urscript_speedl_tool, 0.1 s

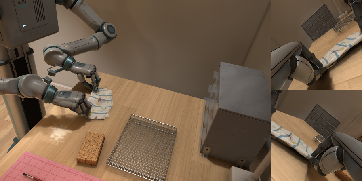R -138 579 610, 46 89 3, 89 -46 -2, 0, tips 16 40 120, 23 54 121, 6 51 121, -8 29 64, -17 31 56. L -130 581 771, 44 89 -10, -88 45 11, 0, tips 16 -40 120, 23 -51 120, 6 -51 122, -8 -28 64, -17 -31 57. Camera 603, 5 60 80, 100 -9 0

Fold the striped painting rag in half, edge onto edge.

speedl(in_tool([-0.005, 0.009, -0.008, 0.00, 0.00, 0.00]), a=5) # right
rq_move(254) # right
set_thumb([-0.004, -0.024, 0.015]) # right
set_index([0.009, 0.030, 0.013]) # right
set_middle([0.004, 0.033, 0.006]) # right
set_ring([0.000, 0.000, 0.000]) # right
set_little([0.000, 0.000, 0.000]) # right
speedl(in_tool([0.001, -0.002, -0.012, 0.00, 0.00, 0.00]), a=5) # left
rq_move(255) # left
set_thumb([-0.003, 0.024, 0.013]) # left
set_index([0.011, -0.020, 0.007]) # left
set_middle([-0.002, -0.024, 0.012]) # left
set_ring([0.000, 0.000, 0.000]) # left
set_little([-0.005, 0.000, 0.014]) # left
